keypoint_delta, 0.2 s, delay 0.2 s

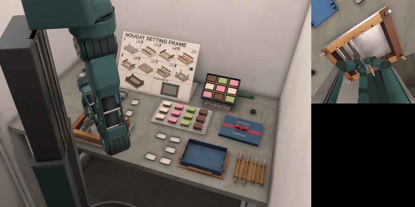R -266 919 1038, 3 100 1, 16 1 -99, 1, tips 0 -8 152, 10 6 153, -7 4 152. Base. Camera 1012, 0 63 78, 100 0 0

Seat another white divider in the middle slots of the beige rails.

R501502503500501493499501501t500506497i491495495m508495495 B500500500
